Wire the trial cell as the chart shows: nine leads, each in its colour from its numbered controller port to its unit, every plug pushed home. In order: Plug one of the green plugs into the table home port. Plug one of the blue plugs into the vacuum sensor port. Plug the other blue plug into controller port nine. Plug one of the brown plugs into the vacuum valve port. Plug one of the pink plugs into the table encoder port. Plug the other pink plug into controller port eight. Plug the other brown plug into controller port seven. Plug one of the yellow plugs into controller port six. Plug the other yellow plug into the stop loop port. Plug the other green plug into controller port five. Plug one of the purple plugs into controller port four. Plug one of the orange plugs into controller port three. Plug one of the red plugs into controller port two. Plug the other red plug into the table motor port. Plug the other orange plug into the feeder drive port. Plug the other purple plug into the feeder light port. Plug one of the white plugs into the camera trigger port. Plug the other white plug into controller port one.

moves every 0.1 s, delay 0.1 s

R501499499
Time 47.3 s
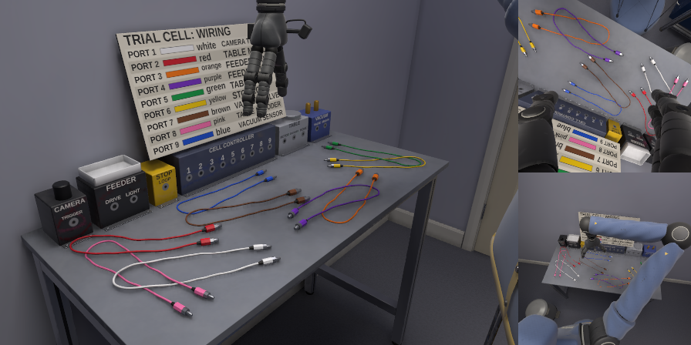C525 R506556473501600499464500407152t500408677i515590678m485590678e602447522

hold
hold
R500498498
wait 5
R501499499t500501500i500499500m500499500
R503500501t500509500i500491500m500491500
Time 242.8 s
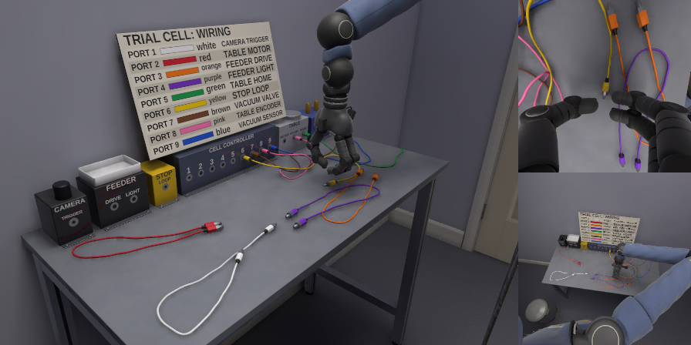C525 R549615504500600501560501420018t500479658i515519660m485519660e633479550

R514519505499508500500
R509517503500505501500e511512499
R504514501e505511499
R501511499e501507500
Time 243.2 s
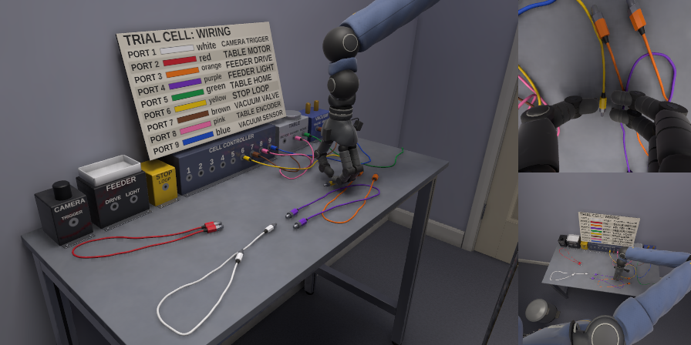C525 R553623506500600500553500415016t500480658i515518660m485519660e636483550

R500507498e498505499
R501504499e501502500
Re501502500
R501499499
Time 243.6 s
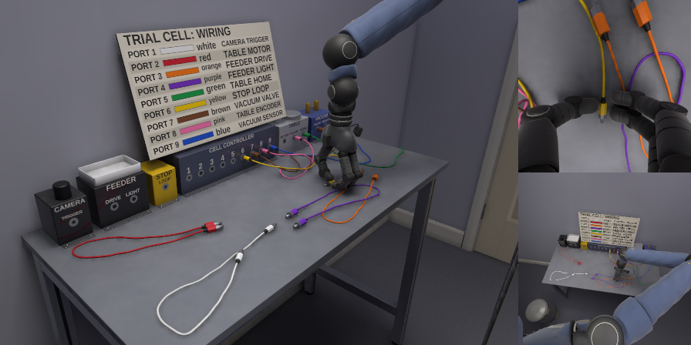C525 R553626506500600500553500415016t500480658i515518660m485519660e636484550

hold
R500500499
Ri500501501
hold
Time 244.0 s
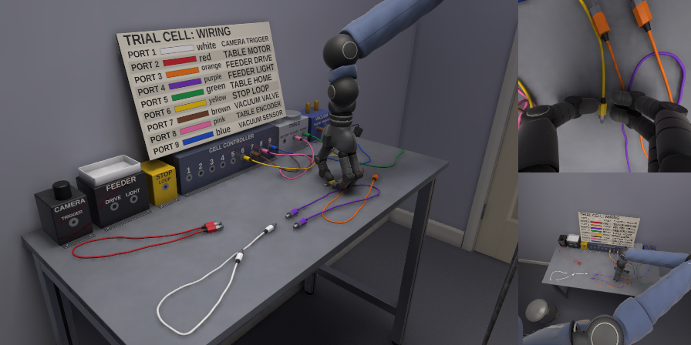C525 R553626506500600500553500415016t500480658i515518660m485519660e636484550

Rt500504501i500496501m500496500
R500498499t500505500i500495500m500495500
R499498500501500499500i500495500m500495500
Rt500504500i500494500m500495500
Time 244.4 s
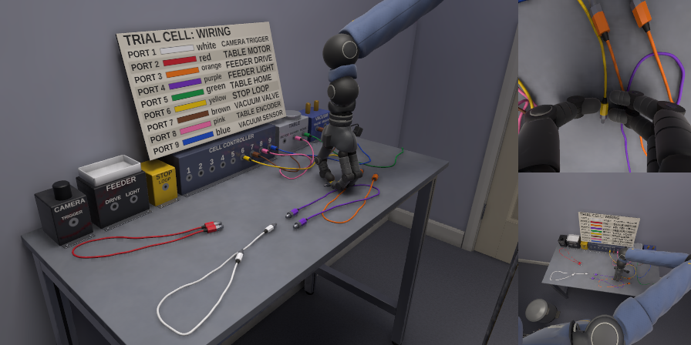C525 R553626507500600500553500415009t500484658i515515660m485515660e635484550

Rt500503500i500495500m500495500
R500498499t500498500i500494500m500500499
Ri500494499m500501499
Ri500494499
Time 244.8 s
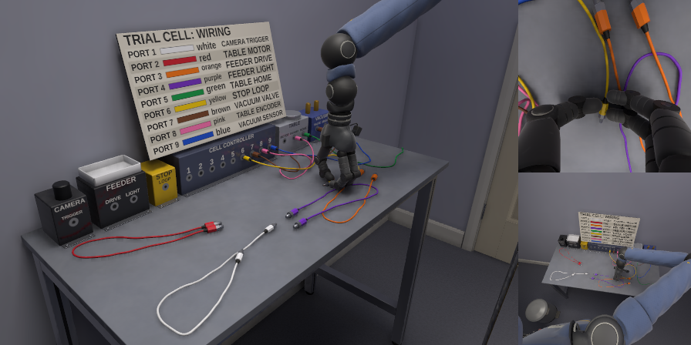C525 R553625507501600500553500415006t500483659i515510661m485514660e634484550

Ri500494499
Ri500494499
Rt500504498i500497498m500498499
R501498499m500497499
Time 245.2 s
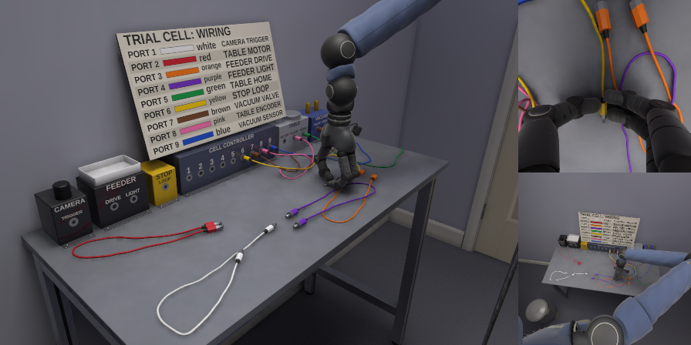C525 R553625507501600500553500415005t500482658i515506661m485514660e634484550

R500496499
R500494499t500504499i500497498
R498492498500501501500m500498499
R492486495500503501500t500504498i500496498m500497499
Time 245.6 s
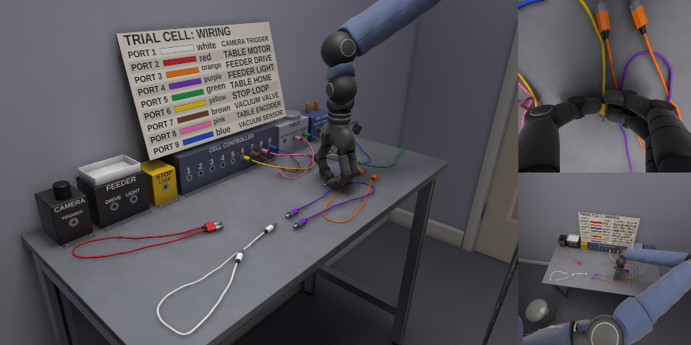C525 R552623507500600500553500415003t500484658i515507661m485513659e635484550

R485481492500506500500t500505498i500495497
R474477489500510499500
R462476485500515500500t500506497i500494497m500496498
R453480482500519500500
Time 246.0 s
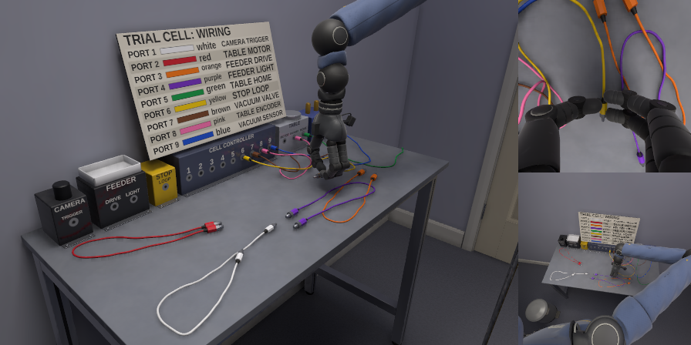C525 R541615502500600500539500408003t500485658i515508661m485512660e625481550

R447486479500521500500t500507496i500493496m500495498e443495495
R445492478500522500500e439495492
R443495478500522500500
R444497478500522500500t500509495i500492495m500494497
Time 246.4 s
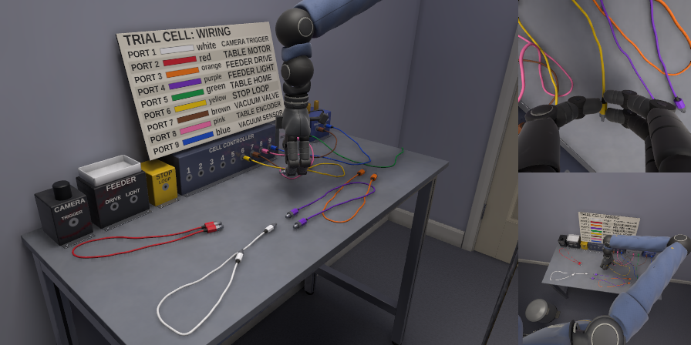C525 R517611494501600500507500400003t500485658i515508661m485512660e598480546

R444498478501522501500
R444499478501522501500
R444498478500523501500t500510494i500490494m500492496e449506480
R444498478500523501500e451505477
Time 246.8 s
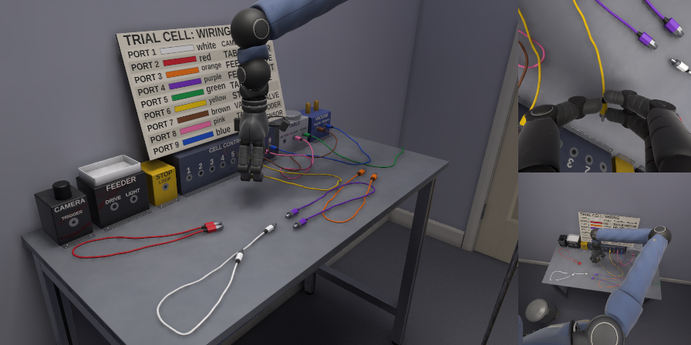C525 R492611484501600500472500404003t500485659i515508661m485512660e574482538

R444499478500522501500e453508476
R447500476501521501500t500512494i500489494m500491496e453509473
R453502474501520501500e457512473
R458501474500516502500t500513493i500488493m500490495e463511475
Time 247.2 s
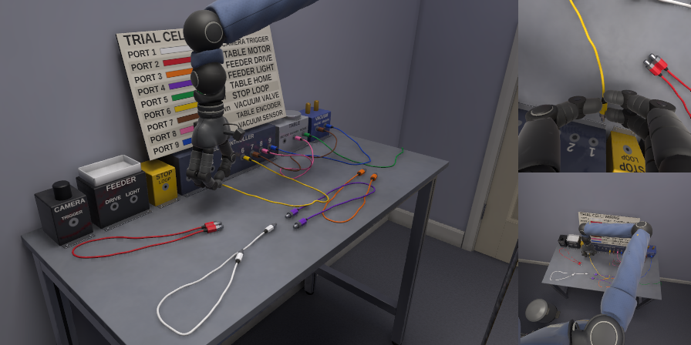C525 R468612474501600500442501418002t500485659i515508661m485512660e552485526

R466506478500512501500e469512477
R472506487501508501500t500514491i500487492m500489494
R478506496501504501500
R484504502
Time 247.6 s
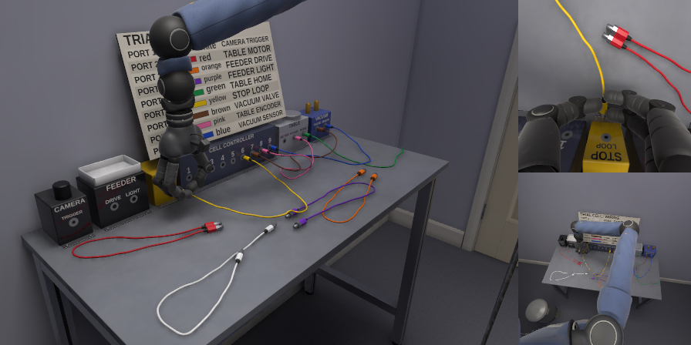C525 R454615468501600500432501427002t500485659i515508662m485512660e541489517

R489501506t500515490i500486491m500488493
R493499505
R497499502t500516490i500485491m500487493
R498499500500500501500
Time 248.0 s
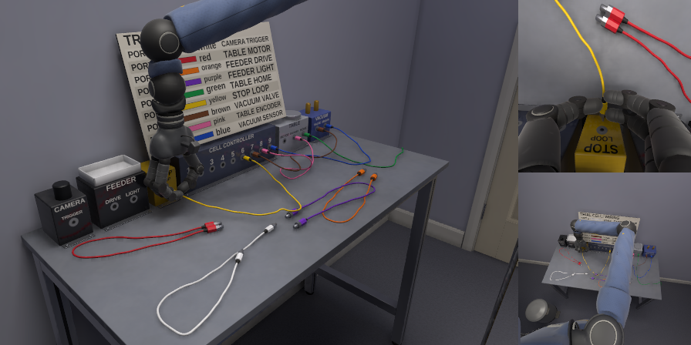C525 R451616470501600500432501427002t500485659i515507662m485512660e540489516

R499498500t500517489i500484490m500486492
R500498500
Rt500518488i500483489m500485492
hold
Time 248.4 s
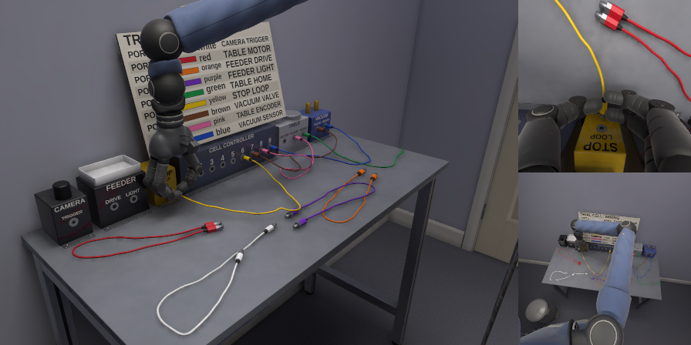C525 R450616471500600500432500427002t500485660i515507662m485512660e540490516

hold
R500498500502500502500
R500496501504501505500
R499496501505501505500
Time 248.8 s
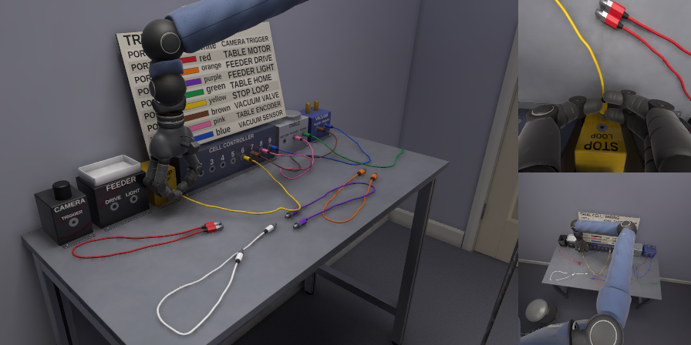C525 R450615471497600503432500427002t500485660i515507662m485512660e541489517

R498497502
R496498502
R496499503
R496499503
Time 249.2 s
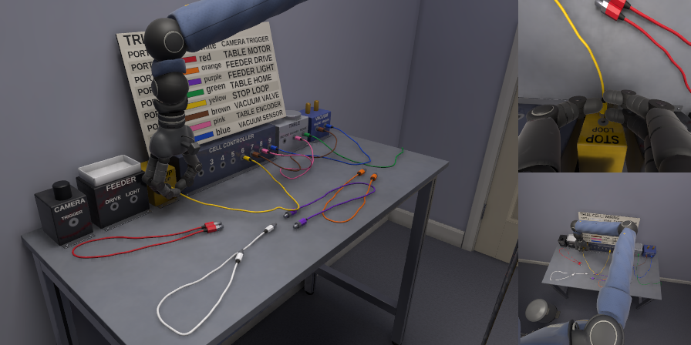C525 R448615473495600505431500427002t500485660i515507662m485512660e541489517

R497498503
R497498503
R496499504
R495499505
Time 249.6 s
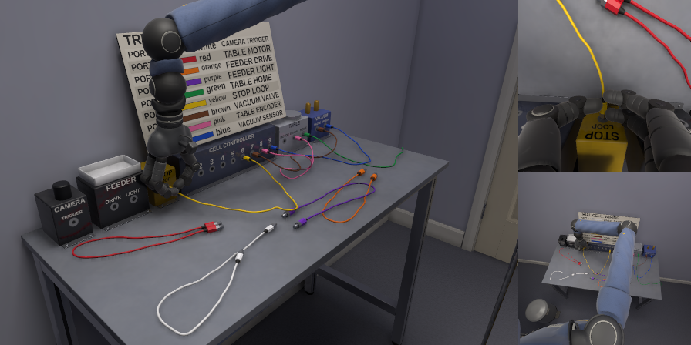C525 R447615474495600505431500427002t500485660i515507662m485512660e540489516

R494498506
R493498506
R494499506
R493498507
